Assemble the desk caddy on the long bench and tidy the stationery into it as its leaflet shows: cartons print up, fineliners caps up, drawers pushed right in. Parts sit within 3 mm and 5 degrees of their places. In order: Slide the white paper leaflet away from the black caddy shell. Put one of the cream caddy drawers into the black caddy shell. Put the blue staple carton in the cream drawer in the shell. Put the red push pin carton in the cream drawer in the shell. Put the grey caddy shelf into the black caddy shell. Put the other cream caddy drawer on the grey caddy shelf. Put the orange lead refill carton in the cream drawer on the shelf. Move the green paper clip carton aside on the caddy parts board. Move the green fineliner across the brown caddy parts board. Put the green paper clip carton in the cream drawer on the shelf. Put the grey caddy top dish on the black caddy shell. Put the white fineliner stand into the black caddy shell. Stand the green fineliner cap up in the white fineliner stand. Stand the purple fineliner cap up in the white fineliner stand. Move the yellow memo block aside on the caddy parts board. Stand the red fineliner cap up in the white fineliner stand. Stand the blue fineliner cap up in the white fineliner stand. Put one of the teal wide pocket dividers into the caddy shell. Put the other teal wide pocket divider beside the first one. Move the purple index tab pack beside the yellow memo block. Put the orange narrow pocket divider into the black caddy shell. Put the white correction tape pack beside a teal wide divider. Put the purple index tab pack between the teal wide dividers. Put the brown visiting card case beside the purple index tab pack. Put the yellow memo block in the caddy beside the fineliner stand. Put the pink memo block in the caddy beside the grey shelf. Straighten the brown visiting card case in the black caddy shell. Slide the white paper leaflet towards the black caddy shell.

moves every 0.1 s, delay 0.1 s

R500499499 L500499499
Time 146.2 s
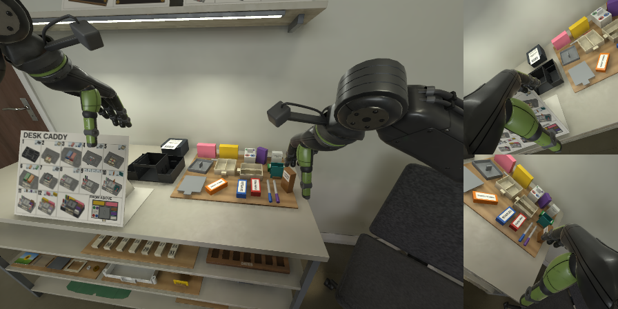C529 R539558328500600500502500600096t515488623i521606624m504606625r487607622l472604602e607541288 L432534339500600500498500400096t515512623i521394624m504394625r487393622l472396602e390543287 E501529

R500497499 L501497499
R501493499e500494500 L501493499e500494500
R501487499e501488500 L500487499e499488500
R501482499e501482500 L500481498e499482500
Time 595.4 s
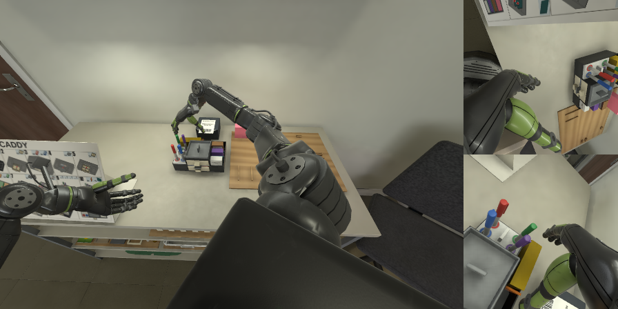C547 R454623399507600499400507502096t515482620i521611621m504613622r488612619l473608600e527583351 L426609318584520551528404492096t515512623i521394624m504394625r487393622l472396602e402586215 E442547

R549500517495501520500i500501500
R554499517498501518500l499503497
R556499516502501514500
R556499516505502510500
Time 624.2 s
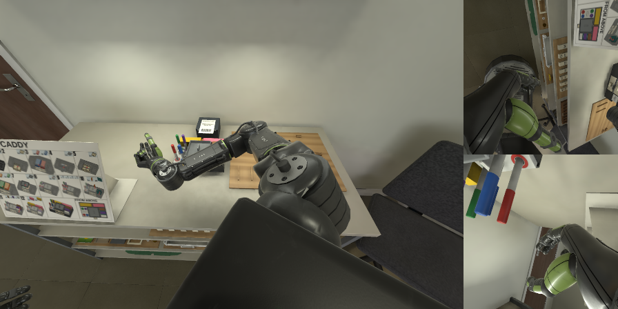C547 R418607363444453569452585519050t515514624i523580625m507580626r490540566l479539560e521587349 L394600254584520551528404492096t515512623i521394624m504394625r487393622l472396602e397580160 E442547

R489500477523486485500
R490500476524486486500 L501499499
R490500475525486486500e495492503
R491500474525486486500e494490504
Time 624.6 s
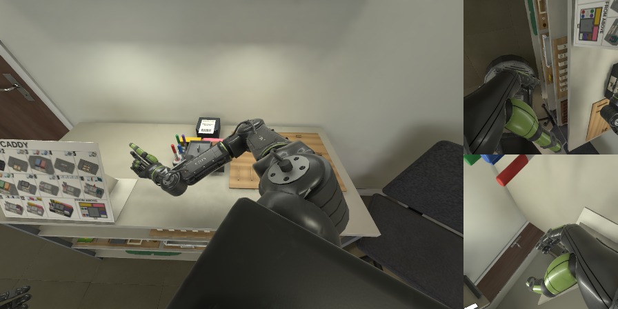C547 R413607353424449540464585539050t515514624i523580625m507580626r490540566l479539560e520586350 L394600254584520551528404492096t515512623i521394624m504394625r487393622l472396602e397580160 E442547

R491499475525486486500
R490499476524486486500
R489498477524486487500
R490503477524487487500
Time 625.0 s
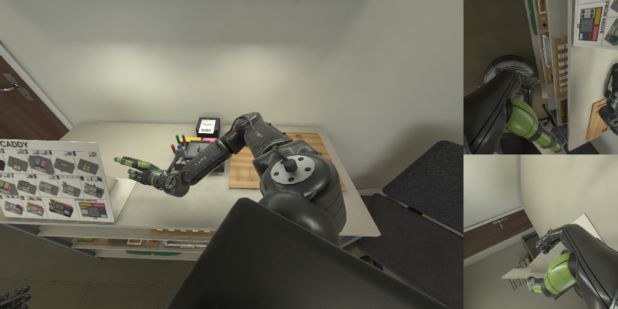C547 R407608341409459504470572562050t515514624i523580625m507580626r490540566l479539560e517581352 L394600254584520551528404492096t515512623i521394624m504394625r487393622l472396602e397580160 E442547

R492509477523487488500
R496516479520488490500
R499521483517491492500
R500521488513493494500
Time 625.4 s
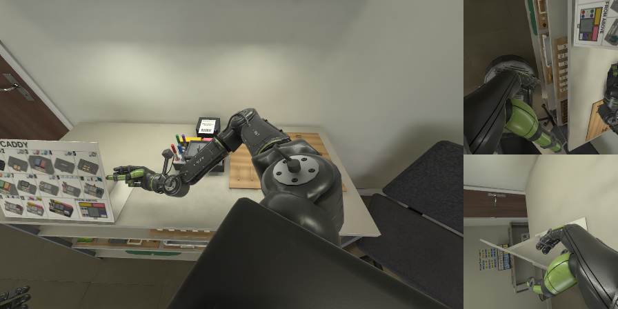C547 R404615330405480474467553579050t515514624i523580625m507580626r490540566l479539560e514579352 L394600254584520551528404492096t515512623i521394624m504394625r487393622l472396602e397580160 E442547

R500518491509495496500
R501510495505497498500
hold
hold
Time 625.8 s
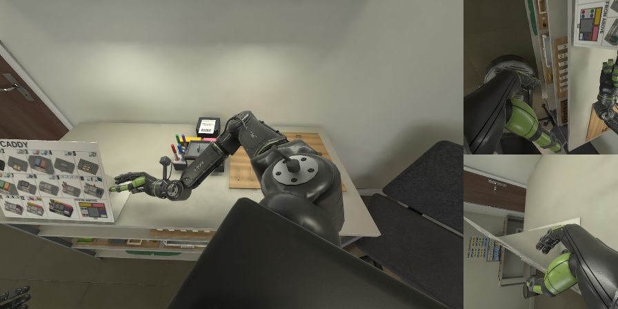C547 R404621327406486468465547581050t515514624i523580625m507580626r490540566l479539560e513580351 L394600254584520551528404492096t515512623i521394624m504394625r487393622l472396602e397580160 E442547

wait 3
R501499501 L502499500
hold
hold
L501499500
hold
R499499499
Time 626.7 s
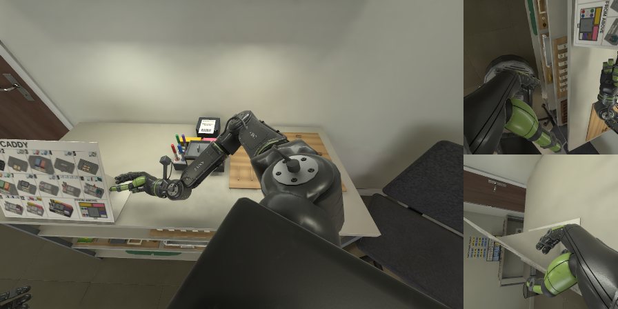C547 R404621327406486468465547581050t515514624i523580625m507580626r490540566l479539560e513580351 L394600254584520551528404492096t515512623i521394624m504394625r487393622l472396602e397580160 E442547

R493500500e490499498
R485500501
R482500500
R481499499
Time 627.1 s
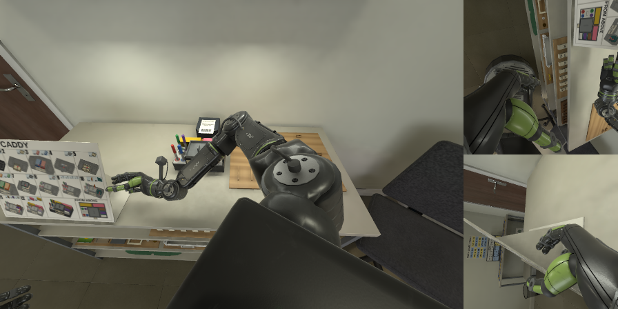C547 R399621328406486468465547581050t515514624i523580625m507580626r490540566l479539560e509580351 L394600254584520551528404492096t515512623i521394624m504394625r487393622l472396602e397580160 E442547

R482498499
R485498499
R492499499
hold
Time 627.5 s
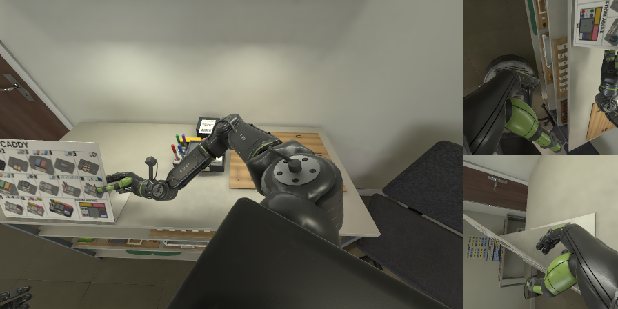C547 R391621327406486468465547581050t515514624i523580625m507580626r490540566l479539560e503581348 L394600254584520551528404492096t515512623i521394624m504394625r487393622l472396602e397580160 E442547

hold
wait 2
Rt500506500i500495500m500495500
hold
Ri500495500m500495500
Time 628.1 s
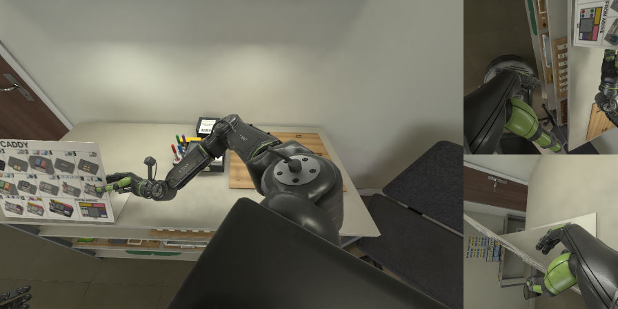C547 R391621327406486468465547581043t515518624i523576625m507576626r490540566l479539560e502581348 L394600254584520551528404492096t515512623i521394624m504394625r487393622l472396602e397580160 E442547

Rt500504500i500495500m500494500
Rt500503500i500496500m500494500
Rt500503500i500496500m500494500
Rt500503500i500496500m500494500
